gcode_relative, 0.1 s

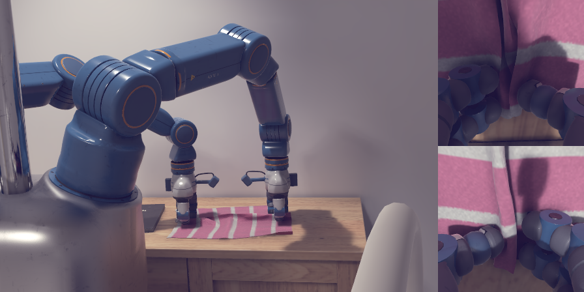R 541 -390 18, -1 0 -100, 99 14 -1, 12, tips 0 -17 110, 15 17 113, -15 18 113. L 507 -157 19, -1 0 -100, -99 -14 0, 13, tips 0 16 111, 15 -19 114, -15 -19 113. Camera -969 -538 496, 96 19 -19, 18 -98 -5

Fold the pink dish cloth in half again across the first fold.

T1 G91 G1 X0.0 Y0.0 Z0.0 A0.0 B0.0 C0.0 S40.1
T2 G91 G1 X0.0 Y0.0 Z0.0 A0.0 B0.0 C0.0 S21.2
T2 M100 (thumb) 0.0 0.9 0.6
T2 M100 (index) 0.0 -2.1 1.1
